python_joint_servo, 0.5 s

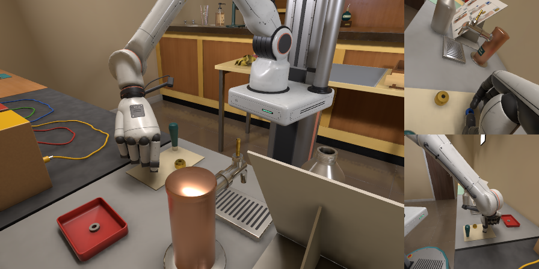R joints 5 38 99 39 54 -128, 645 84 22, 0 0 -100, 34 94 0, 3, tips 24 49 155, 25 83 157, 9 63 92, -14 59 82, -31 58 74. Torso joints 530. Base. Camera 888 642 415, -54 -71 -45, -79 61 -2
arm.servo_j([0.086, 0.663, 1.720, 0.678, 0.942, -2.239])
arm.gripper.move(0.003)
arm.move_thumb(0.024, 0.049, 0.155)
arm.move_index(0.025, 0.083, 0.157)
arm.move_middle(0.009, 0.063, 0.092)
arm.move_ring(-0.014, 0.059, 0.082)
arm.move_little(-0.031, 0.058, 0.074)
torso.move(0.530)
base.move(0.000, 0.000, 0.000)

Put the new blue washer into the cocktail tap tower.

arm.servo_j([0.084, 0.640, 1.720, 0.653, 0.961, -2.213])
arm.gripper.move(0.001)
arm.move_thumb(0.025, 0.052, 0.153)
arm.move_index(0.026, 0.079, 0.155)
arm.move_middle(0.009, 0.064, 0.091)
arm.move_ring(-0.014, 0.060, 0.081)
arm.move_little(-0.030, 0.058, 0.075)
